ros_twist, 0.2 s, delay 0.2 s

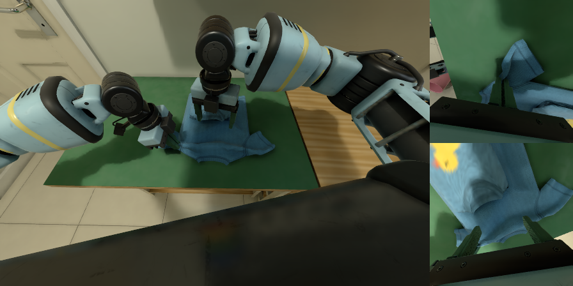R 494 -74 92, 0 0 -100, -48 -88 0, 90. L 470 62 33, -6 -29 -96, 97 -24 1, 3. Base. Camera 212 -14 430, 51 -11 -85, -20 -98 0

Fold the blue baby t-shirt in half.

right_twist: {linear: {x: 0.017, y: 0.037, z: -0.027}, angular: {x: 0.00, y: 0.00, z: 0.39}}
right_gripper: {position: 0.090}
left_twist: {linear: {x: -0.003, y: 0.001, z: -0.001}, angular: {x: -0.06, y: 0.05, z: 0.00}}
left_gripper: {position: 0.002}
cmd_vel: {linear: {x: 0.000, y: 0.000}, angular: {z: 0.00}}
